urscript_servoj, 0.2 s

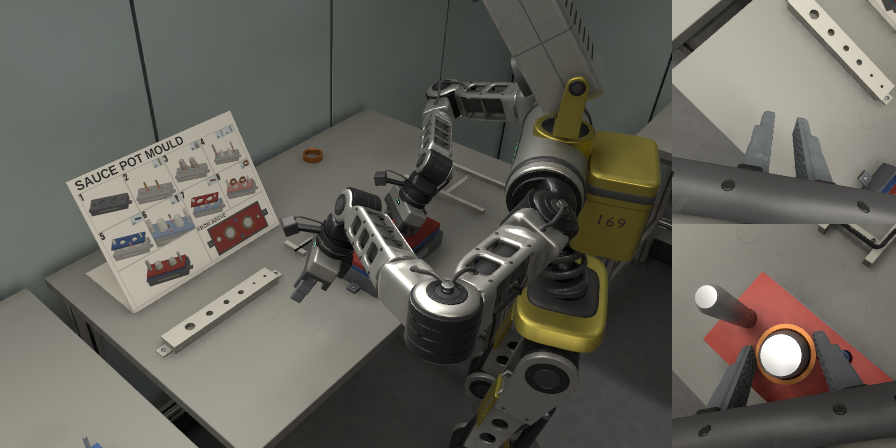R joints 72 28 -96 128 -141 79 73, 358 -6 80, 43 26 -86, 53 -85 0, 57. L joints 117 75 -119 131 -113 73 72, 418 302 184, 46 10 -88, 21 -98 0, 20. Torso joints 469. Base. Camera 76 1055 944, 28 -75 -60, -94 -35 1
servoj([1.2511, 0.4943, -1.6842, 2.2416, -2.4580, 1.3729, 1.2708]) # right
rq_move(123) # right
servoj([2.0468, 1.3014, -2.0754, 2.2916, -1.9794, 1.2799, 1.2647]) # left
rq_move(209) # left
set_torso([0.469])
set_base([0.000, 0.000, 0.0000])

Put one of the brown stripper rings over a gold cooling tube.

rq_move(88) # right
set_base([0.000, 0.000, -0.0004])
